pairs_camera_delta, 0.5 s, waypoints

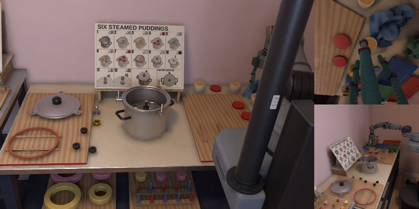R 496 -70 1600, -4 79 61, 29 -57 77, 75. Base. Camera 864, 7 -84 -54

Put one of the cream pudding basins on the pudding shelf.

position x=+0 y=+17 z=+13 rotation rx=+0.0 ry=+0.1 rz=-0.3 | base forward=+0 left=+0 turn_left=+0.0
